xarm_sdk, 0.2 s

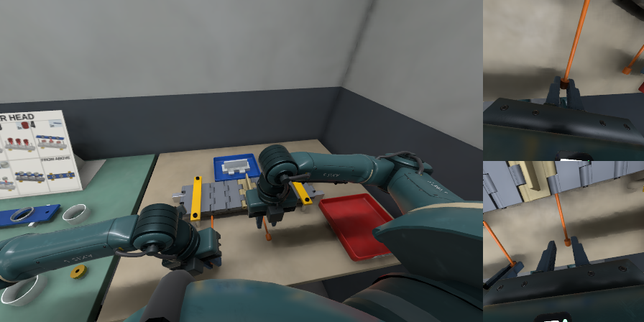R 303 -171 84, 0 0 -100, -18 -98 0, 30. L 272 -12 41, -6 -33 -94, -17 -92 34, 14. Base. Camera 109 -29 494, 72 -26 -64, -34 -94 0
right.set_servo_cartesian([303.3, -170.8, 83.7, -179.9, -0.1, -10.3])
right.set_gripper_position(230)
left.set_servo_cartesian([272.0, -12.4, 40.8, 160.1, 0.1, -10.6])
left.set_gripper_position(106)
base.move(0.0, 0.0, 0.0)

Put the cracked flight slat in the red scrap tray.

right.set_servo_cartesian([341.6, -165.4, 93.7, -180.0, 0.0, -10.4])
left.set_servo_cartesian([272.1, -12.4, 40.8, 160.1, 0.2, -10.5])
left.set_gripper_position(0)
